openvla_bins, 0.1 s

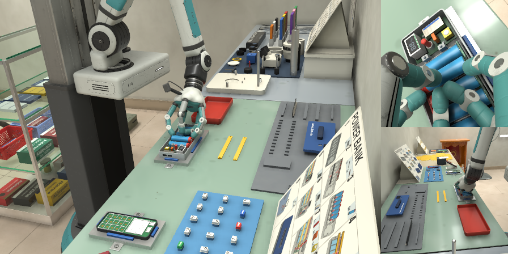R -21 20 1198, -19 94 -30, 27 34 90, 4, tips 0 -19 139, 36 -3 146, 6 0 136, -5 0 135, -33 -4 146. Base. Camera 1343, -7 -90 -44

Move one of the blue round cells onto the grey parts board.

128 127 128 128 126 131 0 128 128 128 128 128 128 128 128 128 128 128 128 128 128 128 128 128 128
